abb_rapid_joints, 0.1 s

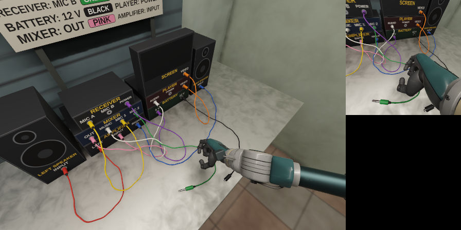R joints 46 76 -81 134 -158 35 -85, 401 -120 101, 1 52 -85, 100 0 1, 13, tips 17 27 106, 18 66 107, 6 43 74, -10 40 66, -21 39 60. Torso joints 711. Base. Camera 131 -9 651, 67 -3 -74, -5 -100 0
MoveAbsJ [45.5,75.8,-81.0,133.6,-158.3,35.0,-84.7], vmax, fine, tool0;
g_MoveTo 12.6;
Set_thumb [17.0,27.2,106.0];
Set_index [17.6,66.4,107.3];
Set_middle [6.4,43.2,74.1];
Set_ring [-10.2,40.2,66.3];
Set_little [-21.0,39.4,59.6];
Set_torso [711.1];
Set_base [0.0,0.0,0.0];

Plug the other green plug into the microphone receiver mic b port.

MoveAbsJ [41.5,77.9,-82.8,134.5,-162.2,29.4,-86.3], vmax, fine, tool0;
g_MoveTo 13.1;
Set_thumb [16.6,27.4,105.7];
Set_index [17.6,66.3,107.3];
Set_middle [5.7,43.1,74.2];
Set_ring [-10.3,40.5,65.7];
Set_little [-20.7,39.5,59.8];
Set_base [0.1,0.1,0.0];
